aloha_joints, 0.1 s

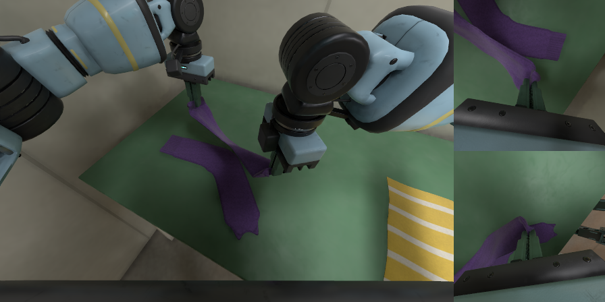R joints 124 31 -78 120 99 -101 -10, 400 -99 956, 0 -1 -100, -98 -19 0, 3. L joints 127 13 -85 61 92 -98 26, 627 90 955, 0 0 -100, 38 92 0, 3. Torso joints 350. Base. Head 0 51. Camera 209 0 1245, 63 0 -78, 0 -100 0
[2.217, 0.225, -1.486, 1.058, 1.609, -1.713, 0.447, 0.03, 2.167, 0.538, -1.359, 2.099, 1.735, -1.766, -0.180, 0.03, 0.350, 0.000, 0.000, 0.000, 0.002, 0.889]

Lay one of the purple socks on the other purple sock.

[2.217, 0.223, -1.487, 1.053, 1.609, -1.714, 0.446, 0.01, 2.167, 0.539, -1.359, 2.097, 1.734, -1.766, -0.183, 0.00, 0.350, -0.008, -0.006, 0.059, 0.002, 0.890]
